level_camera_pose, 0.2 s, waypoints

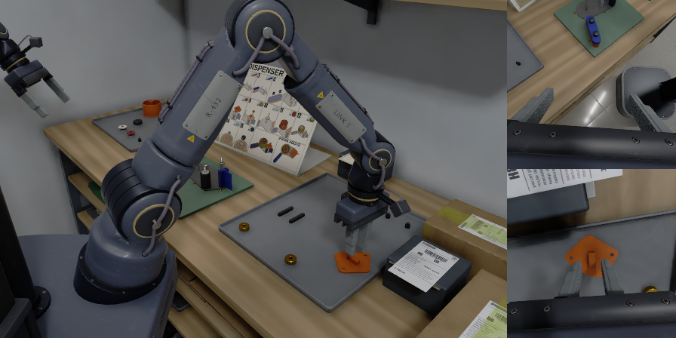R 218 556 690, 0 100 0, -80 0 -60, 28. L -548 381 1078, 57 82 -4, -7 0 -100, 110. Base. Camera 607, 0 47 88, 100 0 0
R555639422500600500420500440028 L363595520557582496493500400110 B500500500

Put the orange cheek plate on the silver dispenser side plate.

R555643423500600500420500440028
